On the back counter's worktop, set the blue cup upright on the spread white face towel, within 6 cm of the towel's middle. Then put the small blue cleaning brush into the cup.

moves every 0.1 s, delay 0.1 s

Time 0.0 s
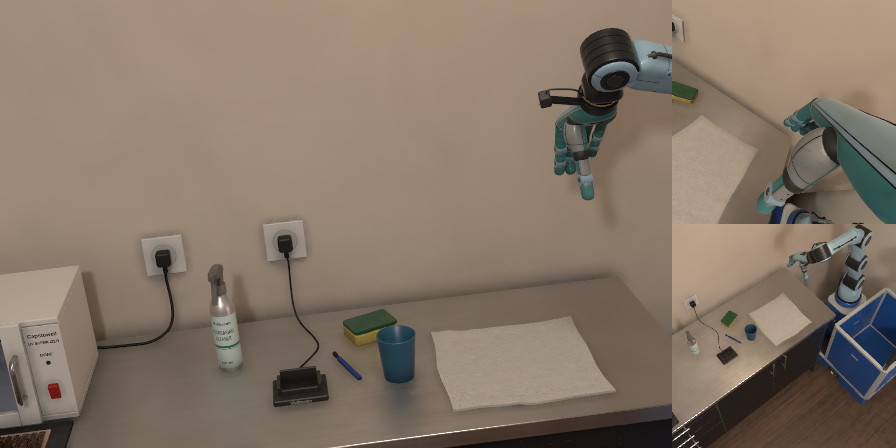C522 R588647651500600500492500600114t518487647i525624648m505625649r485625645l467623622e692631645

hold
R495504500500498500500t500503501i500496501m500496500r500496500l500497501
R488509499500495500500t500504501i500498501m500499500r500495500l500497502
R476518499500491500500t500514503i500493502m500496500
R467525498500488500500t500501500i500498500l500501500
R457533497500485500500t500506501i500497500l500499500
R450538496500482500500t500495499i500502499
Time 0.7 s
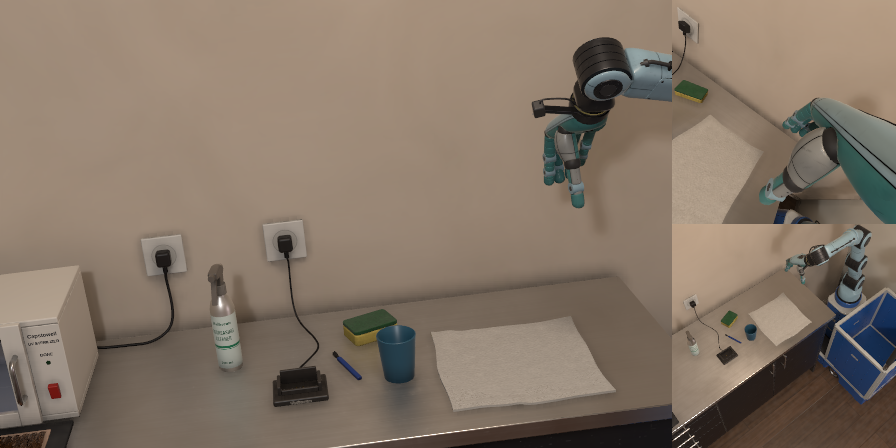C522 R580652651500600500483500598106t518495649i525618650m505620649r485620645l466621624e689632645

R444542496500480501500
R441545496500478501500
R440545496500478501500
R439545496500478501500
R438543496500478501500
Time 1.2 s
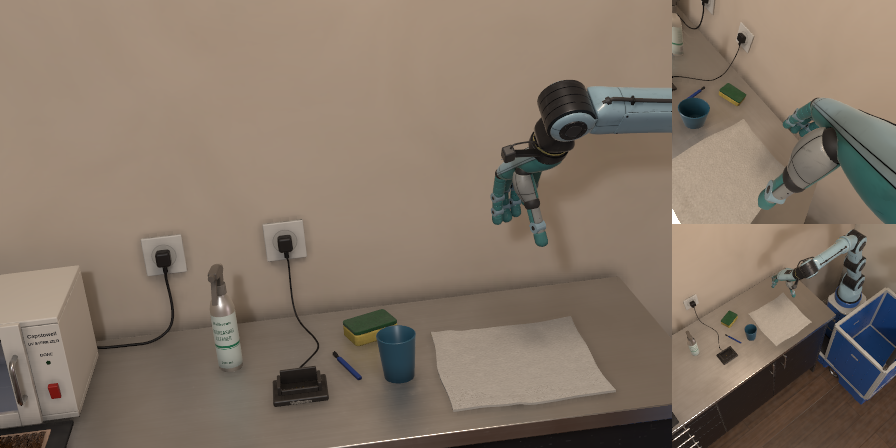C522 R558669648501600500456500590110t518492648i525619649m505620649r485620645l467615626e677636644

R437542496500478502500
R436540496499478502500
R435539496499479502500
R435537496499479501500
R435535496500479501500
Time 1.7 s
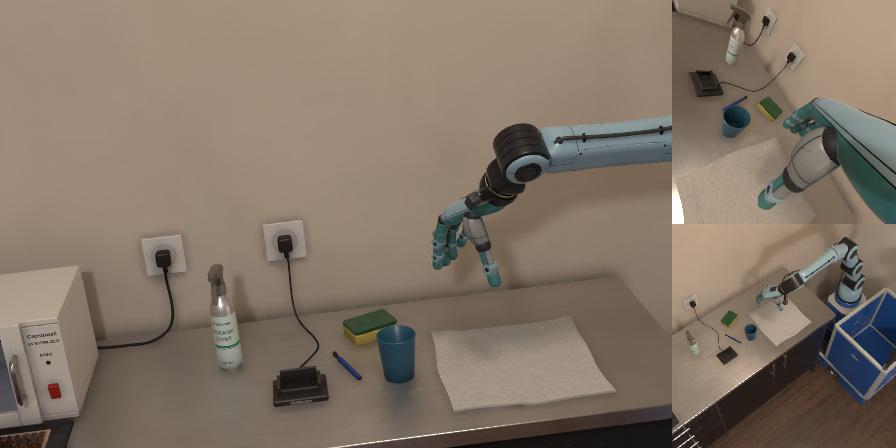C522 R533685646501600500431501573110t518492648i525619649m505620649r485620645l467615626e661644643

R439531497500481502500
R445527497500483502500
R455521497499486502500
R465516497499489501500
R477510499500493501500
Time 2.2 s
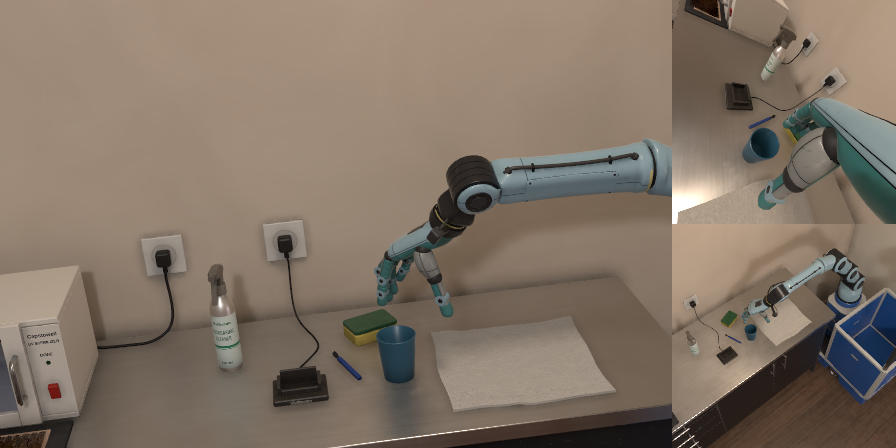C522 R511697643501600500416501554110t518492648i525619649m505620649r485620645l467615626e645655644

R487505499500496501500
hold
hold
R500500500
hold
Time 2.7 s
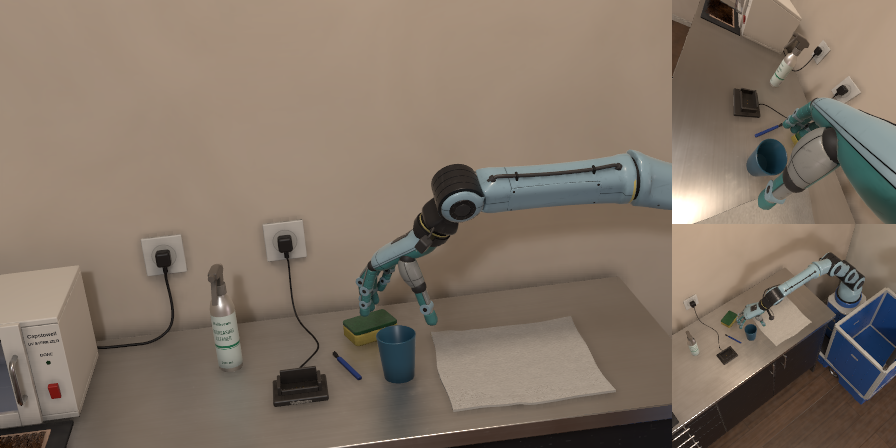C522 R507699643500600500413500550110t518492648i525619649m505620649r485620645l467615626e642657644

R500501500t500502500i500498500m500498500r500498500l500497502
R497508500t500505500i500495500m500494500r500494500l500494503
R494516501t500508500i500492500m500491500r500492500l500491503
R493526502500500501500t500509500i500491500m500490500r500490500l500490502
R494533502t500510500i500490500m500490500r500490500l500491501
R496535501t500510500i500490500m500490500r500490500l499494499
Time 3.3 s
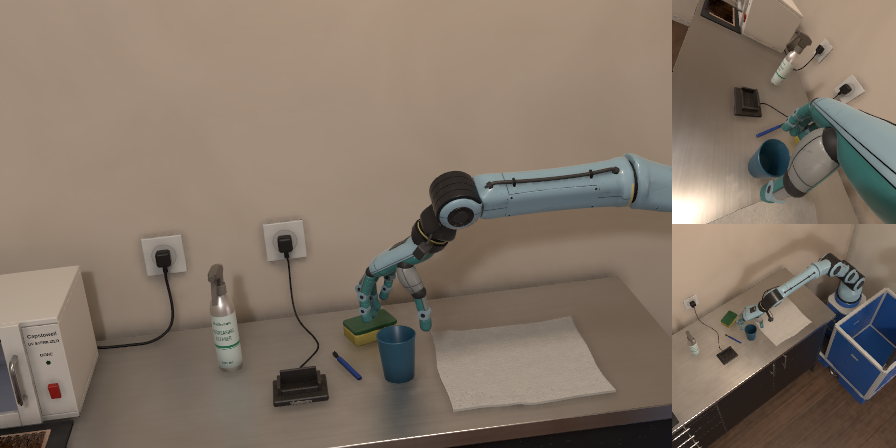C522 R505704643500600500413500550089t518502648i525609649m505609649r485609645l468601631e641658644

R498534500t500510500i500490500m500490500r500490500l499495498
R499529500t500509500i500490500m500490500r500489500l499495499
R500522500t500509500i500489500m500489500r500489500l500497500
R500514500t500509500i500495500m500495500r500495500l500497500
Rt500497500i500495500m500501500r500496500l500499500
